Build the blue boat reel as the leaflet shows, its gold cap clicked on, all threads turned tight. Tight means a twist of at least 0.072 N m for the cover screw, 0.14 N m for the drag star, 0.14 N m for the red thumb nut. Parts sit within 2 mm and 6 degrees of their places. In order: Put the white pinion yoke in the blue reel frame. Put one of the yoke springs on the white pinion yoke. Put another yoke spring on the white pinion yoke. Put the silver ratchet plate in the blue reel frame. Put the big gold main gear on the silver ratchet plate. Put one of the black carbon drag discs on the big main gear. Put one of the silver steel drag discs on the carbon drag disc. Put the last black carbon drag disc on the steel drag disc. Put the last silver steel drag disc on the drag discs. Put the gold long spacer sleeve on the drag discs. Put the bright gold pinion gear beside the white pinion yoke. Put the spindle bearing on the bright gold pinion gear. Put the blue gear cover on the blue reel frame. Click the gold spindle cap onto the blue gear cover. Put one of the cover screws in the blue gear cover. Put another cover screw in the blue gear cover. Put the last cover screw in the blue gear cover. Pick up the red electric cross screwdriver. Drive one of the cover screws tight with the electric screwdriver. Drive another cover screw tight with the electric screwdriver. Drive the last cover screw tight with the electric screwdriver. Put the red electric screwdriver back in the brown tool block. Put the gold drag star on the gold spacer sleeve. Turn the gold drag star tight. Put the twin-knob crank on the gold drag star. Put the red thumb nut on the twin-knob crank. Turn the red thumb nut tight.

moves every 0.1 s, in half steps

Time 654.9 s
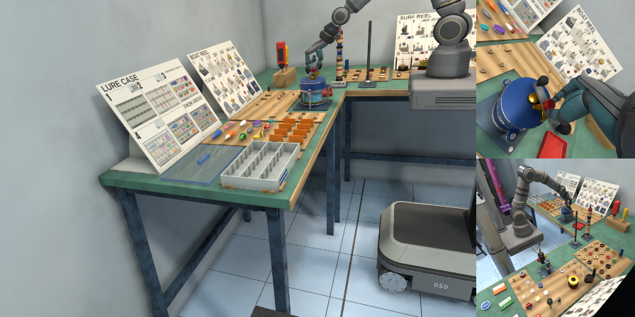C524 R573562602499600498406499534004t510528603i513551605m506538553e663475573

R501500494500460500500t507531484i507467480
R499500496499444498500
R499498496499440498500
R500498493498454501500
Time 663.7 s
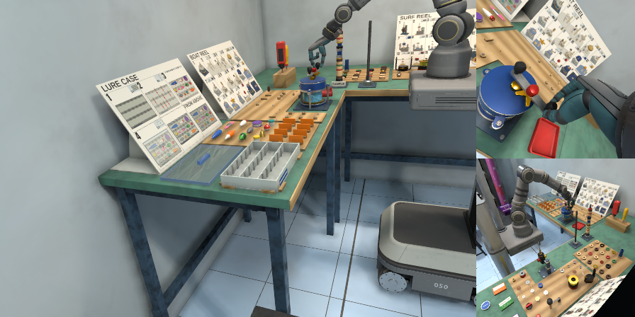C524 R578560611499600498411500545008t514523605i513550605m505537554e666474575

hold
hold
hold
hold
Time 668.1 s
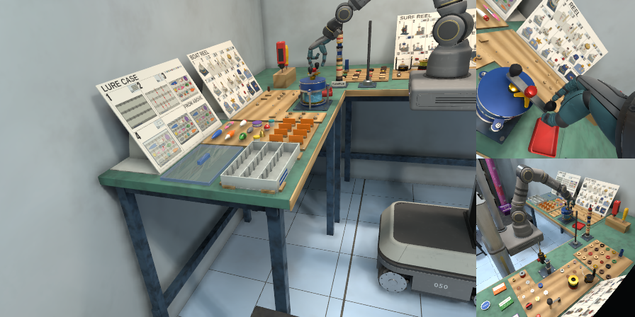C524 R578559611498600498414499550019t513517604i512561605m505537562e666474573

hold
hold
Rt500503500i500497500
R501500502t500505500i500494500
hold
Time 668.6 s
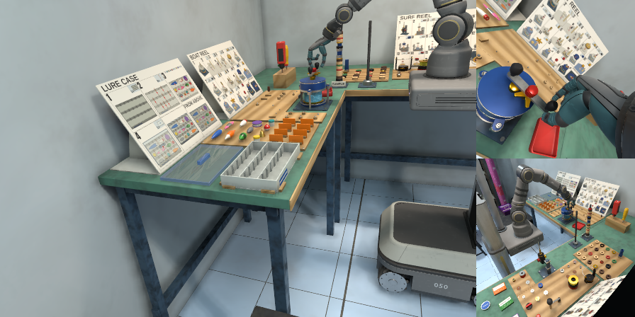C524 R578560611498600498414499550016t513519604i513559605m505537562e666474573

Rt500504500i500494500
Rt500504500i501494500
Rt500504500i501494500
Rt500504500i501494500
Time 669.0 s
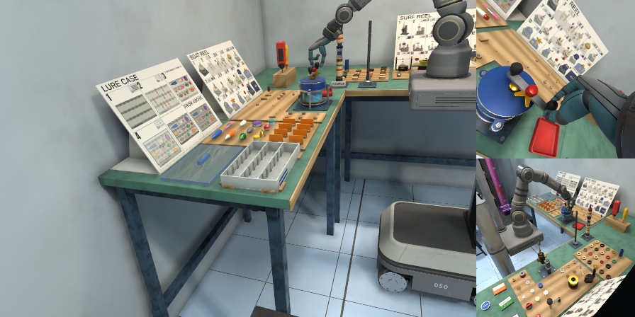C524 R578560611498600498414499550009t513524604i513553606m505537562e666474573

Rt500504500i500499499
Rt500501500i500496499
Rt500505498i501492497m500500499
Rt500507498i501489497m500500497
hold
Rt501507498m500500497
Rm500500497
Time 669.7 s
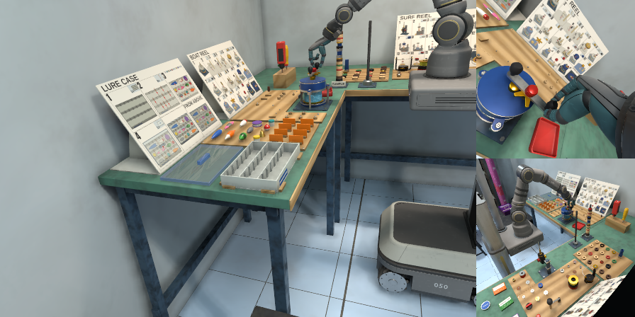C524 R578560611498600498414499550006t513525604i513551606m505537559e666474573

hold
Rt500507498m500500497
R498500501499494498500
R495500503500486500500
R493500505500480500500m500500498
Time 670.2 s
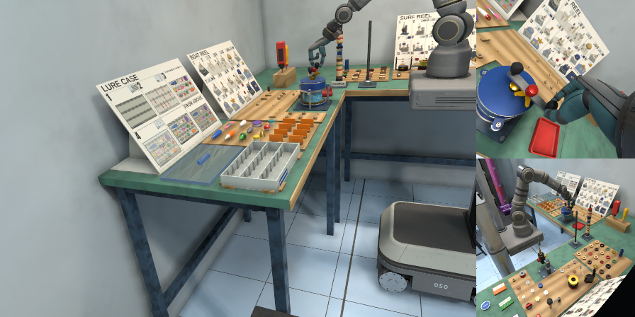C524 R578560611499600498412500548006t513525604i513551606m506537556e666474574

R492498506500478500500
R493498505500482500500
Rm500501498
hold
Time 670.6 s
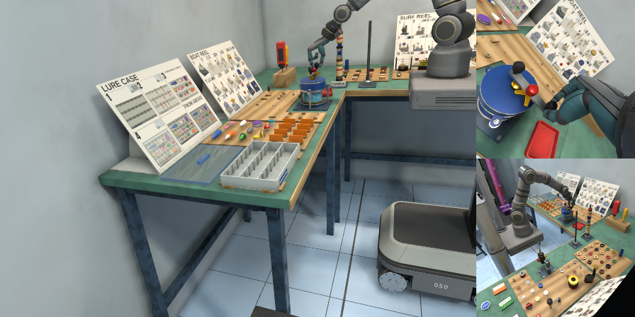C524 R577560611499600498408500539007t513524604i513549605m506537554e667475578

hold
hold
hold
R494498502500492500500
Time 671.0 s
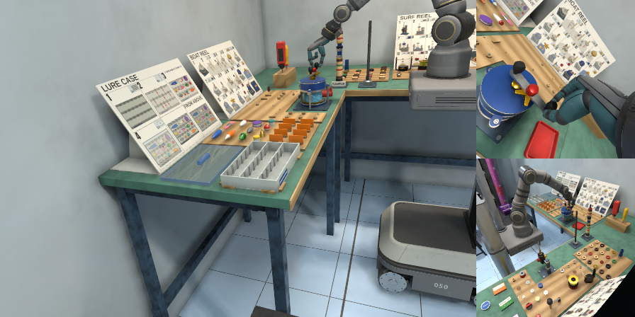C524 R577560611499600498408500539008t514524604i513549605m506538553e667475578

R492498503500484500500
hold
R495498503498490501500
hold
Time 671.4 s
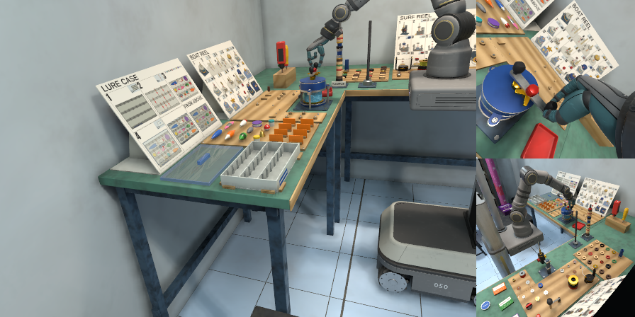C524 R576560611499600498405500532008t513523604i513549605m506538553e667476580

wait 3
Rt499507499i501495499
Rt500502500i500498500
Rt500499500i500501500
R498500501i500501500
Rt500499499i500502499
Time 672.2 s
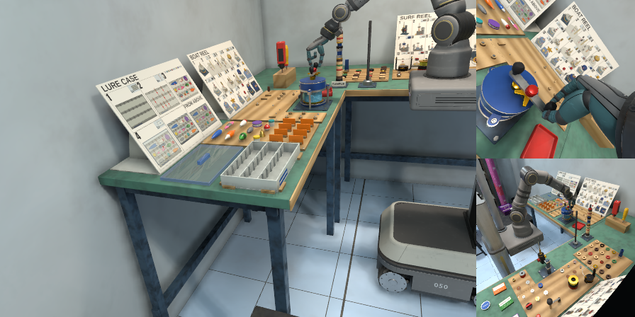C524 R576560611499600497405500532010t513521605i513550606m506538553e667476581

Rt500498500i500503500
Rt500495500i500508500m500500501
Rt500494500i500509500m500501503
Rt499496500m500500504
